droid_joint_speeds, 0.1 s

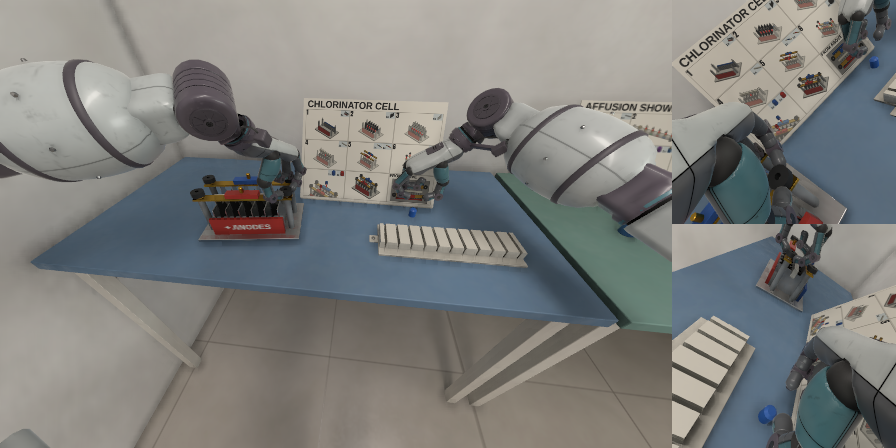R joints 118 24 -73 72 109 -79 -57, 834 15 56, 1 0 -100, -20 98 0, 19, tips 25 31 133, 25 86 135, 9 54 93. L joints 134 78 -88 129 70 -71 49, 644 318 113, -1 0 -100, -100 9 1, 12, tips 22 -35 133, 29 -79 135, 9 -56 87. Torso joints 278. Camera 257 31 416, 71 28 -65, 37 -93 0

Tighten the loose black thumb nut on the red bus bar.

[0.00, 0.00, 0.00, 0.00, 0.00, 0.00, 0.00, 0.84, 0.000, 0.000, 0.000, 0.000, 0.000, 0.000, 0.000, 0.000, 0.000, 0.00, 0.00, 0.00, 0.00, 0.00, 0.00, 0.00, 1.00, -0.014, -0.012, -0.002, 0.017, 0.002, -0.002, 0.000, 0.000, 0.000, 0.000]
